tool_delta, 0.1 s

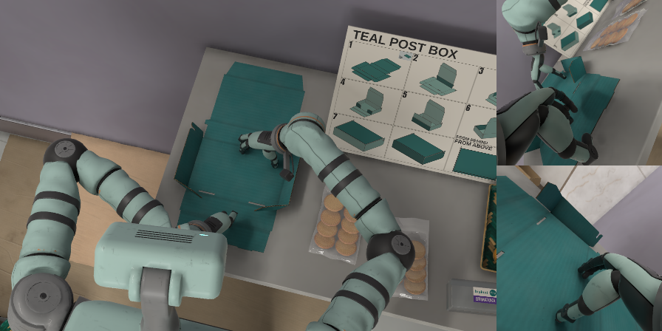R 21 1400 688, 1 100 0, -87 1 49, 66, tips 12 2 106, 17 83 105, 4 79 104. L -63 1396 498, 3 100 5, -56 6 -82, 25, tips 13 -13 91, 13 -66 92, 5 -36 62. Base. Camera 1413, 0 90 43, 100 0 0

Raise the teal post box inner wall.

R499497516499501500509t501493499i500500500m500503501 L499498513500500500499t500500500i500499500m500500500 B500500500
